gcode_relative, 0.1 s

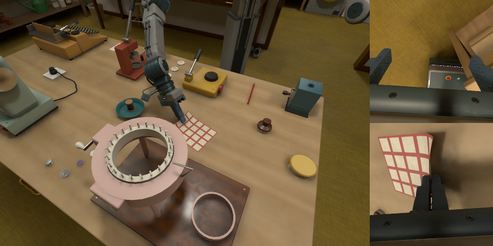R 500 -560 26, 50 29 -81, -71 -40 -58, 2. L 724 239 173, 0 0 -100, 0 -100 0, 110. Camera 961 -674 551, -63 17 -76, 28 96 -1

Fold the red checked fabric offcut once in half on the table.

T1 G91 G1 X1.2 Y0.7 Z2.2 A-0.9 B1.3 C0.0 S0.0
